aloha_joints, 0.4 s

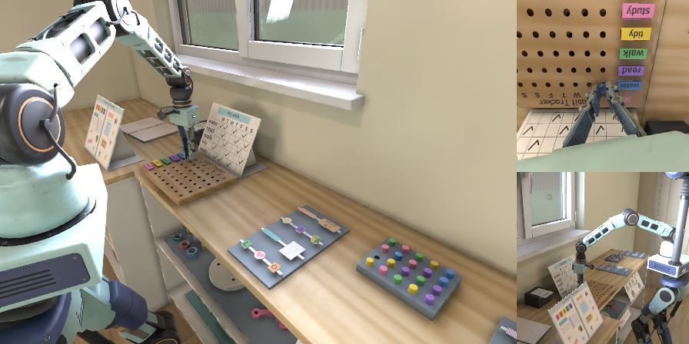R joints -65 64 -9 64 11 53 22, 341 556 818, 0 1 -100, -54 84 1, 14. Torso joints 380. Base. Camera 204 -481 1281, 33 82 -48, 92 -38 -2
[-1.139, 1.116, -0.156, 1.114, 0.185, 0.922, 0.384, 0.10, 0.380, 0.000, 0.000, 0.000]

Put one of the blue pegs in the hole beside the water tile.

[-1.137, 1.140, -0.152, 1.108, 0.186, 0.902, 0.384, 0.06, 0.380, 0.000, 0.000, 0.000]
